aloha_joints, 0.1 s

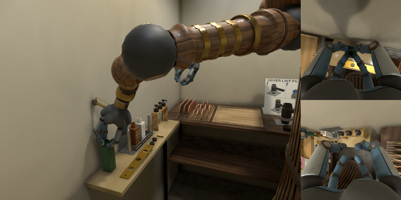R joints 94 79 -92 128 -93 57 -11, 589 -373 300, 46 42 -79, -58 -53 -62, 42, tips 0 -31 178, 31 0 179, 0 31 179, -31 0 179. L joints 54 86 -110 111 -128 67 36, 726 289 145, 41 9 -91, 78 -55 30, 31, tips 0 26 178, 25 0 177, 0 -25 177, -25 0 177. Torso joints 453. Base. Camera 201 961 552, 40 -88 -27, -91 -41 -4
[0.950, 1.499, -1.925, 1.941, -2.228, 1.164, 0.625, 0.16, 0.000, 0.026, 0.178, 0.025, 0.000, 0.177, 0.000, -0.025, 0.177, -0.025, 0.000, 0.177, 1.645, 1.381, -1.603, 2.231, -1.627, 1.003, -0.188, 0.22, 0.000, -0.031, 0.178, 0.031, 0.000, 0.179, 0.000, 0.031, 0.179, -0.031, 0.000, 0.179, 0.453, 0.000, 0.000, 0.000]

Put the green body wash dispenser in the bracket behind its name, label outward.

[0.951, 1.498, -1.926, 1.942, -2.229, 1.164, 0.626, 0.14, 0.000, 0.022, 0.179, 0.021, 0.000, 0.179, 0.000, -0.021, 0.179, -0.023, 0.000, 0.179, 1.645, 1.381, -1.603, 2.231, -1.627, 1.003, -0.188, 0.22, 0.000, -0.031, 0.178, 0.031, 0.000, 0.179, 0.000, 0.032, 0.179, -0.031, 0.000, 0.179, 0.453, 0.000, 0.000, 0.000]
